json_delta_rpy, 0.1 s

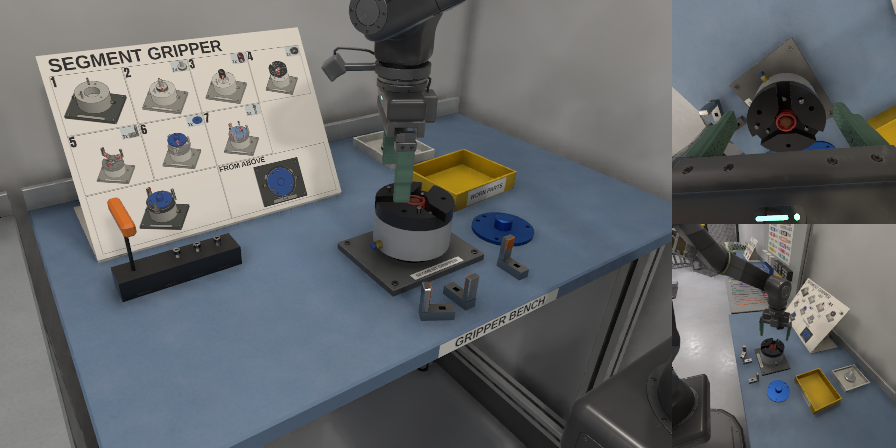R 487 133 136, 0 0 -100, 86 -51 0, 110. Base. Camera -38 579 459, 72 -48 -51, -55 -84 1

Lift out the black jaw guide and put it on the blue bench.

{"arm": {"position": {"x": 0.4, "y": 0.2, "z": -9.3}}}
